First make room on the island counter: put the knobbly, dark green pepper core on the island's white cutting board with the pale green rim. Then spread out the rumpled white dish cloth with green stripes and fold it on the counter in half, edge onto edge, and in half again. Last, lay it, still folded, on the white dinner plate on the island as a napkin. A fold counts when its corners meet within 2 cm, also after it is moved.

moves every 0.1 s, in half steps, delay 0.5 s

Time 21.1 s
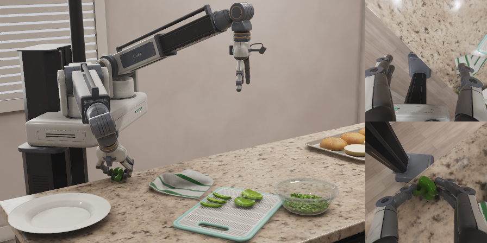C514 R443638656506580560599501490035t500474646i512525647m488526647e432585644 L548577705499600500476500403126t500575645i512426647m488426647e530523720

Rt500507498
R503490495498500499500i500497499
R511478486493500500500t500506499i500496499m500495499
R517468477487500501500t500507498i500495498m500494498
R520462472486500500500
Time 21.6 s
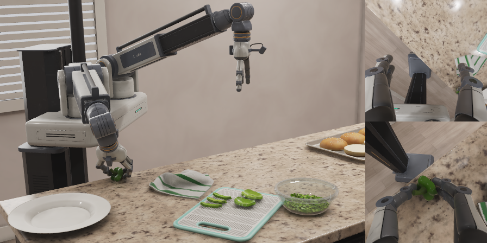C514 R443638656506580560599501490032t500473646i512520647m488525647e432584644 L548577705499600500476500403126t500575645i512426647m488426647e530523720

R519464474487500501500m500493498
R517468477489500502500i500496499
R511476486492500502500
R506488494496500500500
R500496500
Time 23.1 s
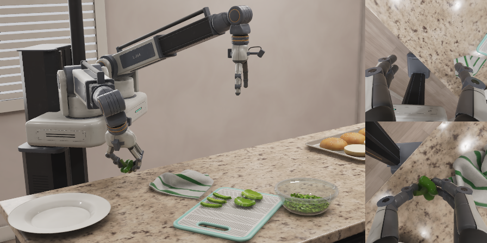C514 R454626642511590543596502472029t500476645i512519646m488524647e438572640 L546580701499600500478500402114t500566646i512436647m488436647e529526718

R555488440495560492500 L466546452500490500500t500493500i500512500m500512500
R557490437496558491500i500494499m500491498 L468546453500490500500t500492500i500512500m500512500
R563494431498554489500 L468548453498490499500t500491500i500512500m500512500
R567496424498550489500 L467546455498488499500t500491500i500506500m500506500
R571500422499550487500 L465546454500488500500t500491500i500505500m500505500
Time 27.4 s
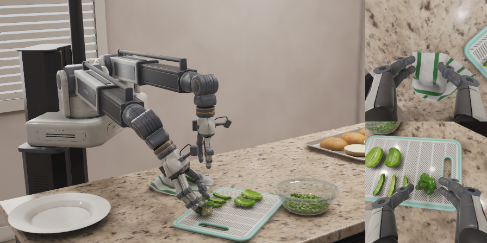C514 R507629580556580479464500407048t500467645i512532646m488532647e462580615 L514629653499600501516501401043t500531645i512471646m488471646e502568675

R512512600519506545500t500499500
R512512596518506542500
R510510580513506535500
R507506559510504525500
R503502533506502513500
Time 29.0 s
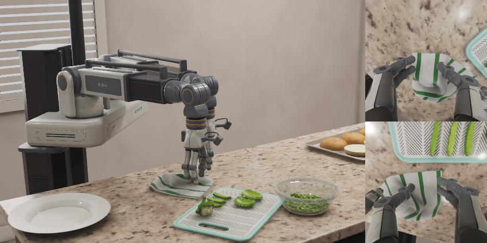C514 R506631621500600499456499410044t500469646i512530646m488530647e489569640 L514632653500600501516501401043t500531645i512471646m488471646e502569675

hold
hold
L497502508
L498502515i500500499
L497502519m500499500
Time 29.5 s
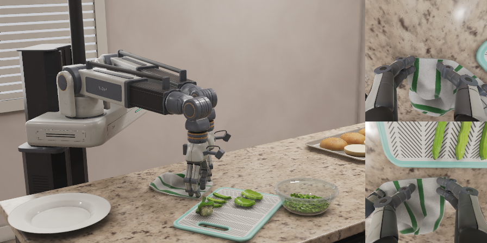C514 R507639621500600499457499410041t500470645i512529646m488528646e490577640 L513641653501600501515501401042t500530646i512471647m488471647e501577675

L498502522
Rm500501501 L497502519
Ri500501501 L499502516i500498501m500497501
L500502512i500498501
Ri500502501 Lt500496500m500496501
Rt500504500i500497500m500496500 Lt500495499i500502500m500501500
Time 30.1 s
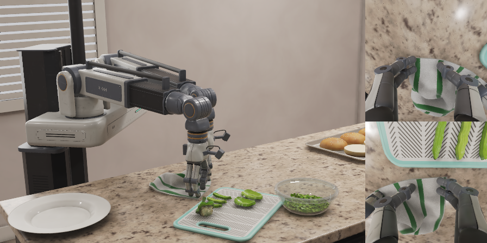C514 R507639621500600499457499410041t500470645i512529646m488529646e490577640 L513641655501600501515501401041t500530645i512472646m488473646e500577677

Rt500505500i500496500m500495500 Lt500487496i500509498m500508498
Ri500496500 Lt500477493i500516496m500515496
Rt500501500i500496500m500495500 Lt500473490i500519494m500519494
Rt500499500i500496500m500495500 Lt500479492i500516495m500516495
Ri500496500m500495500 Lt500486496i500513497m500513497
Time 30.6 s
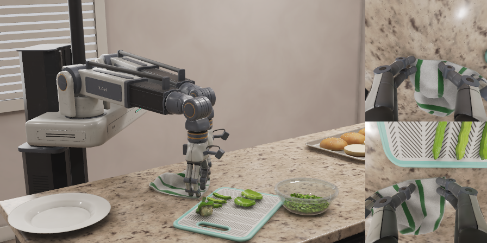C514 R507639621500600499457499410041t500470645i512527646m488529647e490577640 L512641658501600500515500401044t500533646i512471646m488473646e500577680

Ri500496500m500495500 Li500510498m500509498
Ri500496500m500495500 Lt500495500i500508499m500508499
Ri500496500m500496500 Lt500511509i500494506m500494506
Rm500496500 Lt500509508i500494506m500494506
Ri500496500m500496500 Li500496504m500496504
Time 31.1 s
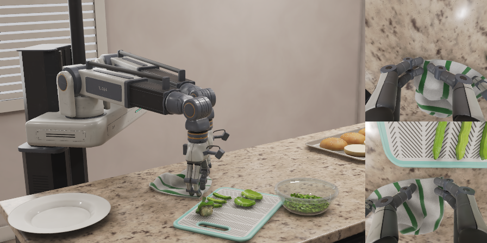C514 R507639621500600499457499410034t500472645i512523646m488523646e490577640 L512641658501600501515501401000t500507637i512489641m488490641e500578680

R499498502m500496500 Lt500501503i500501502m500500502
Ri500497501m500496501 Lt500498501i500503501m500502501
Ri500497501m500496501 Lt500497501i500503501m500502501
Ri500496500m500496500 Lt500496500i500505500m500503500
Ri500495500m500495500 Lt500496500i500505500m500504500
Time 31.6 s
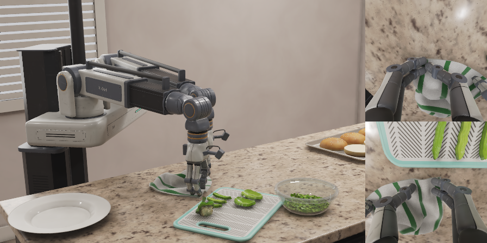C514 R507639621500600499457499410029t500471645i512517646m488517646e490577640 L512641658501600501515501401000t500509643i512492645m488493644e500578680

Ri500495500m500495500 Lt500496500i500505500m500504500
Ri500496500m500495500 Lt500496500m500504500
Ri500495500m500495500 Lt500497499i500503499m500502500
Ri500495500m500495500 Lt500487494i500511495m500509496
Rm500495500 Lt500478487i500518490m500516491
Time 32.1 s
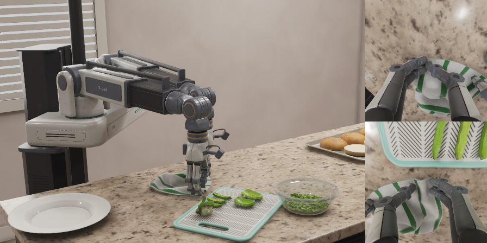C514 R507639621500600499457499410024t500471646i512513647m488512647e490577640 L512641658501600501515501401000t500507645i512495647m488495646e500577680

Ri500495500m500495500 Lt500476485i500520489m500519489
Ri500495500
Rt500509498i500495498m500495498
Rt500519494i500489494m500488494
Rt500528490i500484490m500482490
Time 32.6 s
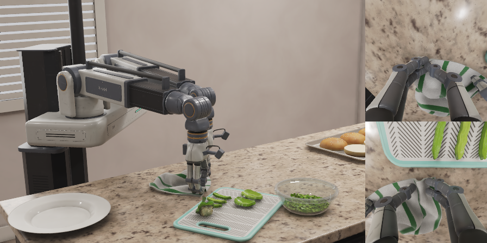C514 R507639621500600499457499410018t500471646i512506646m488505647e490577640 L512641658501600501515501401000t500504645i512498647m488497647e500577680

Ri500485492m500484491
hold
Rt500520491i500485492 Lt500481487i500514491m500516491
L499494502t500495495i500501497m500503497
L499488502t500515501i500484501m500484501
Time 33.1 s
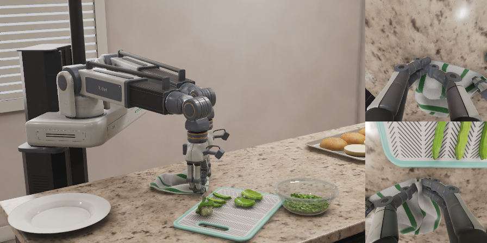C514 R507639621500600499457499410004t500477644i512499645m488498645e490577640 L512641658501600501515501401000t500501644i512502645m488499645e500578680

L499486502t500528502i500471502m500476501
L499484502i500474502m500479502
L500484500t500519501i500480501m500482501
L499484497
L500486493t500503500
L500486488
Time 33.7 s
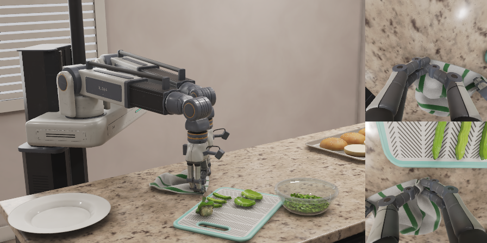C514 R507639621500600499457499410000t500481643i512497644m488496644e490577640 L512640658500600501515501401000t500503643i512499645m488496645e500577680

L501488487
L501490487502500501500
L500492488
L501492491
L499494497
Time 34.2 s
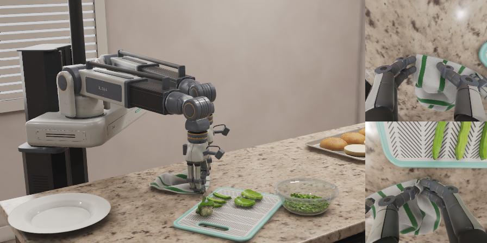C514 R507639621500600499457499410000t500481643i512497644m488496644e490577640 L513637657501600501515501401041t500530645i512472647m488472647e500574679

hold
hold
hold
hold
hold
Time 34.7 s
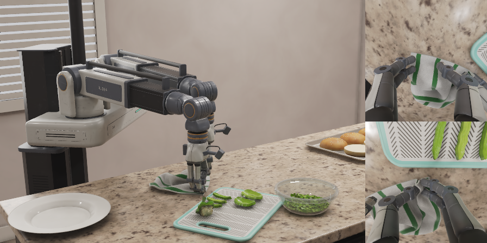C514 R507639621500600499457499410000t500481643i512497644m488496644e490577640 L513635653500600502515502401042t500530645i512471647m488471647e501572674

R499498502
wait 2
L498506503499510502500
L498514503497520501500
L498522503498518499500
L496524502500512500500
L496522502500506500500
L499514502
L499506502
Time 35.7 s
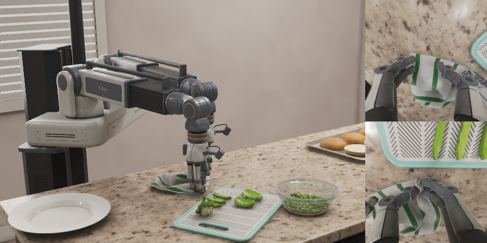C514 R507639621500600499457499410000t500481643i512497644m488496644e490577640 L513636653499600501510501401042t500530645i512471647m488471647e501573675

hold
hold
R505496510508500498500 L505504508
R513492520515500498500 L511504512
R518490528518500497500 L515504517
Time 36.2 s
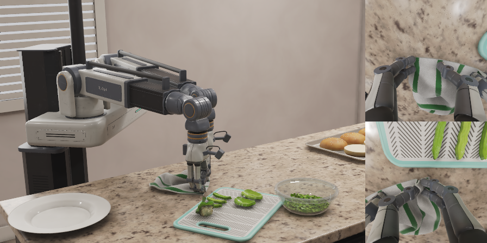C514 R507639621500600499457499410000t500481643i512497644m488496644e490577640 L513641653500600501502501400042t500530645i512471646m488471646e501577675

R520490532519500496500 L517504518
R514490526519500496500 L515504517
R511492516517500496500 L511504512
R505496508511500498500 L506504509i500499501m500498501
hold
hold
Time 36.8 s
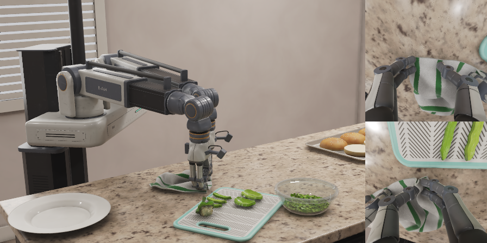C514 R509639625501600508457508410000t500480643i512497644m488496644e491577638 L514641655500600501502501400042t500530645i512472646m488472646e502577677

Lt500496501i500503501m500503501
Lt500495500i500505500m500504500
Li500505500m500505500
Lt500494500i500506500m500505500
Lt500495500i500506500m500505500
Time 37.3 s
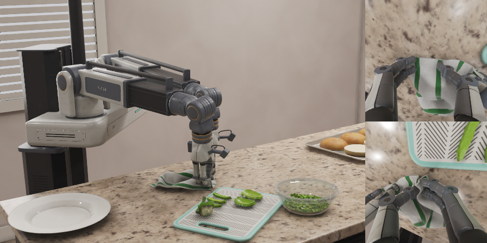C514 R512638629503598520457519412000t500480644i512497644m488496644e492577635 L517641657500600501502501400041t500530645i512472647m488472646e504577678

R501496503 Lt500495500i500505500m500504500
Lt500495500i500505500m500504500
Lt500495500i500505500m500504500
Lt500495500i500505500m500504500
Lt500495500i500505500m500504500
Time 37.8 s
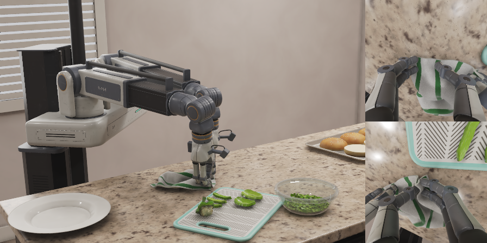C514 R512638629504598520457519412000t500480644i512497644m488496644e492577635 L517641657500600501502501400031t500525646i512477647m488477646e504577678

Lt500495500i500505500m500504501
Lt500496500i500505500
Lt500496500i500505500m500504500
Lt500496500i500505500m500505500
Lt500496500i500505500
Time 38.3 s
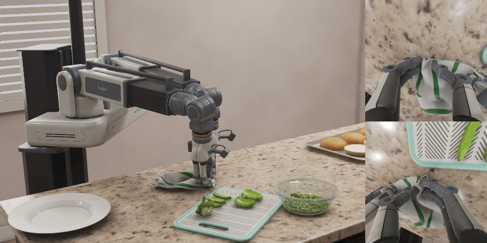C514 R512638629504598520457519412000t500480644i512497644m488496644e492577635 L517641657500600501502501400018t500518645i512484647m488482646e504577678

Lt500496500i500505500m500504500
Lt500496500i500505500m500504500
Lt500501500i500505500m500504500
Li500501500m500504501
Lt500500499i500501499m500505500
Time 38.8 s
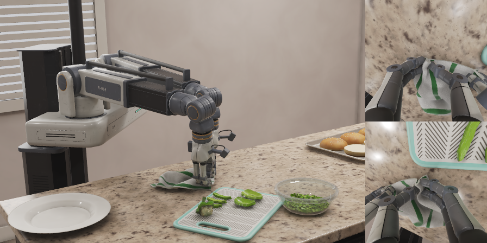C514 R512638629504598520457519412000t500480644i512497644m488496644e492577635 L517641657500600501502501400006t500512645i512491646m488488646e504577678

R500498500 Lt500499500m500505500
Lt500499500m500505500
Li500501500m500501500
R499498502 Lt500490496i500509497m500508497
Lt500481491i500516493m500515493
Lt500475486i500520489m500519489
Li500519490
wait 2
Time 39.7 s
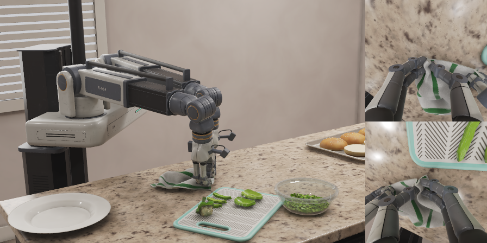C514 R512638629504598520457519412000t500480644i512497644m488496644e492577635 L517641657500600501502501400003t500513646i512493647m488494647e504577678

R495468511 L499474513
R493438522 L497444524
R489422536 L495422535
R485418545 L494418543500502500500
R481420559494502501500 L493418560500514500500
R477422573491504504500 L491420573500526500500
R472428584490506505500 L489424583500532500500
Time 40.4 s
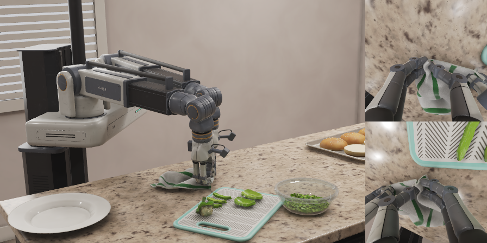C514 R512636629504598520457519412000t500480644i512497644m488496644e492575636 L517639658500600501502501400000t500511645i512495646m488495646e504576679

R470434588490506505500 L487430587502534501500
R471436590491506504500 L489434588502534501500
R471436590489506502500 L489434588500534500500
R472436589488506504500 L489432588500532500500
R471438586490506505500 L490434586503532499500
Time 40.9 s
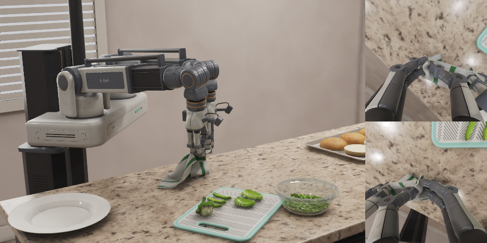C514 R508615642503599516456516412000t500480644i512497644m488496644e487558650 L515619671500600500492500400000t500511645i512496646m488495646e502559692

R475448572492504505500 L491446573503528499500m500518491
R483460553493504503500t500521491 L493460555502520501500
R490478527 L498478532502510501500
L501492513
R499498497
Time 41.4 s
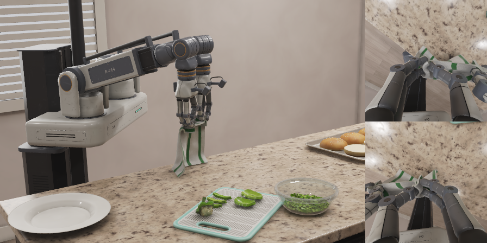C514 R500598666500600505450505413000t500480644i512497644m488496644e480545676 L513600693500600499462499407000t500511645i512496646m488496646e498544714

hold
hold
hold
hold
hold
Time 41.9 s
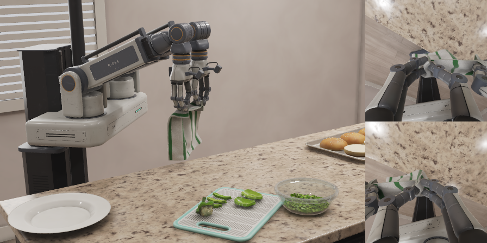C514 R496590678499600500448500415000t500480644i512497644m488496644e476539688 L511592705500600500448499415000t500511645i512496646m488496646e496537724

hold
hold
hold
hold
hold
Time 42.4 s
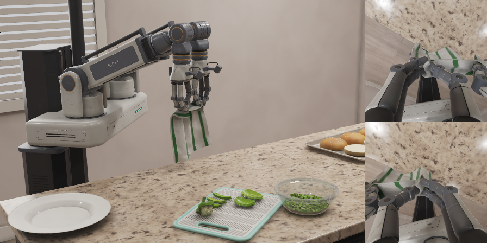C514 R496590678499600501448500415000t500480644i512497644m488496644e476539688 L511591705499600500448500415000t500511645i512496646m488496646e496537724

hold
hold
hold
hold
hold
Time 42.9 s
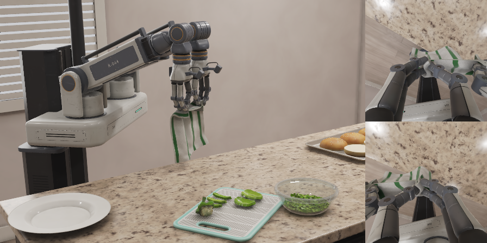C514 R496590678499600501448500415000t500480644i512497644m488496644e476539688 L511592705499600500448500415000t500511645i512496646m488496646e496537724

hold
hold
hold
hold
hold
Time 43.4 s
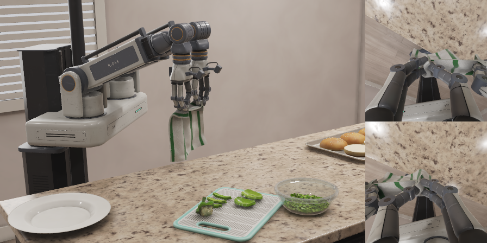C514 R496590678499600501448500415000t500480644i512497644m488496644e476539688 L511592705499600500448500415000t500511645i512496646m488496646e496537724

hold
hold
hold
hold
hold
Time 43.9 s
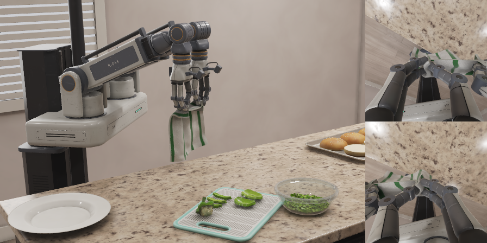C514 R496590678499600501448500415000t500480644i512497644m488496644e476539688 L511592705499600500448500415000t500511645i512496646m488496646e496537724

hold
hold
hold
hold
hold
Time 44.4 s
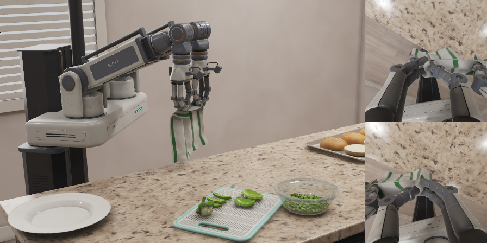C514 R496590678499600501448500415000t500480644i512497644m488496644e476539688 L511592705499600500448500415000t500511645i512496646m488496646e496537724

hold
hold
hold
hold
hold
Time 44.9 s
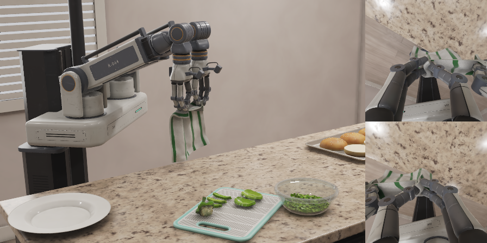C514 R496590678499600501448500415000t500480644i512497644m488496644e476539688 L511592705499600500448500415000t500511645i512496646m488496646e496537724

hold
hold
hold
hold
hold
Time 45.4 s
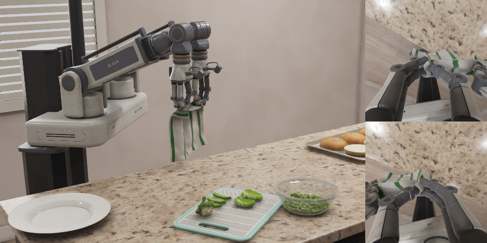C514 R496590678499600501448500415000t500480644i512497644m488496644e476539688 L511592705499600500448500415000t500511645i512496646m488496646e496537724

hold
hold
hold
hold
hold
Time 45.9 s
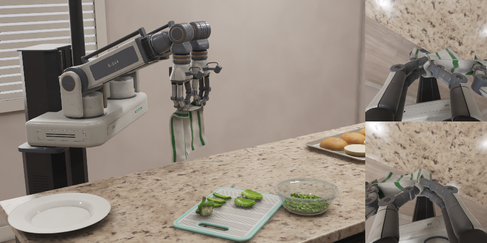C514 R496590678499600501448500415000t500480644i512497644m488496644e476539688 L511592705499600500448500415000t500511645i512496646m488496646e496537724

hold
hold
hold
hold
hold
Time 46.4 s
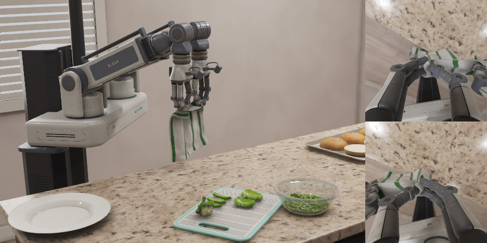C514 R496590678499600501448500415000t500480644i512497644m488496644e476539688 L511592705499600500448500415000t500511645i512496646m488496646e496537724

hold
hold
hold
hold
hold
hold
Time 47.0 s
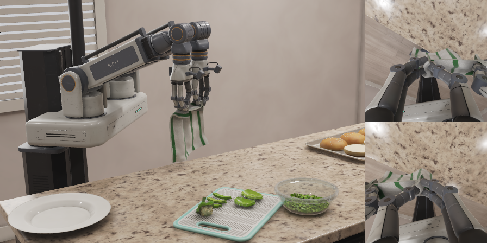C514 R496590678499600501448500415000t500480644i512497644m488496644e476539688 L511592705499600500448500415000t500511645i512496646m488496646e496537724

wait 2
R516520486 L517522492
R533544474 L536544480501500498500
R546558465498500499500 L551558473
R550564463 L554564471501498498500
R554566461 L558566468
